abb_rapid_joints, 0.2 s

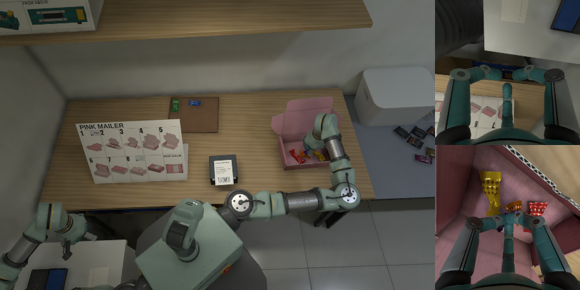R joints 98 129 -86 100 -134 119 53, 78 -691 40, 7 -5 -100, 54 84 0, 2, tips 0 -8 143, 7 -1 142, -8 8 145. L joints 105 57 -75 131 -114 132 120, 340 251 161, 0 0 -100, -1 100 0, 21, tips 0 18 132, 16 -10 133, -16 -9 133. Torso joints 247. Base. Camera -172 3 1192, 41 -29 -86, -64 -77 -4
T_ROB_R: MoveAbsJ [98.2,129.0,-86.0,100.4,-133.9,118.6,53.1], vmax, fine, tool0;
T_ROB_R: g_MoveTo 1.6;
T_ROB_R: Set_thumb [0.0,-8.3,143.4];
T_ROB_R: Set_index [7.1,-0.6,142.0];
T_ROB_R: Set_middle [-7.8,7.7,145.3];
T_ROB_L: MoveAbsJ [104.6,56.8,-75.3,130.5,-114.3,132.1,119.9], vmax, fine, tool0;
T_ROB_L: g_MoveTo 20.7;
T_ROB_L: Set_thumb [0.0,17.9,132.0];
T_ROB_L: Set_index [16.2,-9.5,132.7];
T_ROB_L: Set_middle [-15.7,-9.4,132.7];
Set_torso [246.8];
Set_base [0.0,0.0,0.0];

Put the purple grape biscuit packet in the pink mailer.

T_ROB_R: MoveAbsJ [99.3,128.8,-87.6,100.0,-134.1,117.3,53.7], vmax, fine, tool0;
T_ROB_R: g_MoveTo 0.0;
T_ROB_R: Set_thumb [0.0,0.8,138.8];
T_ROB_R: Set_index [-4.3,-2.5,135.3];
T_ROB_R: Set_middle [5.4,-3.3,135.1];
T_ROB_L: g_MoveTo 20.5;
T_ROB_L: Set_thumb [0.0,17.4,132.0];
T_ROB_L: Set_index [16.3,-9.6,132.8];
T_ROB_L: Set_middle [-16.3,-9.2,132.4];
